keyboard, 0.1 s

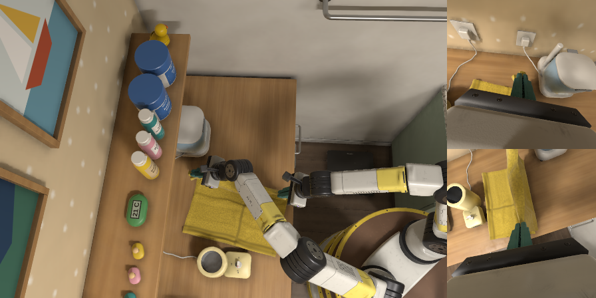R 100 1405 302, -41 91 8, 20 0 98, 2. L -228 1419 392, -68 72 17, 24 0 97, 2. Camera 2526, -8 94 32, 100 8 0

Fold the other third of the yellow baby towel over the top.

R> a1 f6 s5 x2 L> a1 f5 s5 q1 l1 x2
